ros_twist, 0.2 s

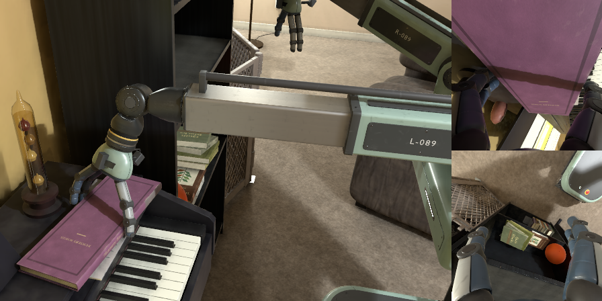R 511 -499 487, 0 0 -100, -50 87 -1, 126, tips 0 -75 146, 12 74 147, -12 74 147. L 814 289 347, 29 33 -90, -88 45 -12, 126, tips 0 97 131, 12 -55 148, -12 -55 147. Camera 431 952 954, 15 -84 -53, -98 -20 4

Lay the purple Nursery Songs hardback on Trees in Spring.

right_twist: {linear: {x: 0.000, y: 0.000, z: 0.000}, angular: {x: 0.00, y: 0.00, z: 0.00}}
right_gripper: {position: 0.126}
right_thumb: {thumb_x: 0.000, thumb_y: 0.000, thumb_z: 0.000}
right_index: {index_x: 0.000, index_y: 0.000, index_z: 0.000}
right_middle: {middle_x: 0.000, middle_y: 0.000, middle_z: 0.000}
left_twist: {linear: {x: 0.000, y: 0.000, z: 0.000}, angular: {x: 0.00, y: 0.00, z: 0.00}}
left_gripper: {position: 0.126}
left_thumb: {thumb_x: 0.000, thumb_y: 0.000, thumb_z: 0.000}
left_index: {index_x: 0.000, index_y: -0.039, index_z: -0.016}
left_middle: {middle_x: 0.000, middle_y: 0.000, middle_z: 0.000}
